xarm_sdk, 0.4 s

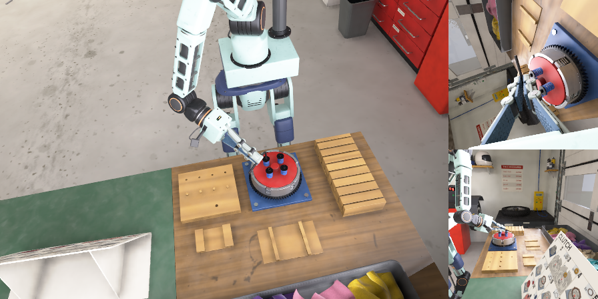R 459 -68 148, 61 65 -45, -30 -33 -90, 4. Base. Camera 1024 -134 903, -63 -2 -77, 13 98 -13
arm.set_servo_cartesian([459.1, -67.9, 148.0, -116.4, 0.0, -43.2])
arm.set_gripper_position(24)
base.move(0.0, 0.0, 0.0)

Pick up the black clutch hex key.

arm.set_servo_cartesian([459.9, -67.1, 144.4, -116.5, -0.1, -43.3])
arm.set_gripper_position(2)
base.move(0.0, -0.1, 0.0)
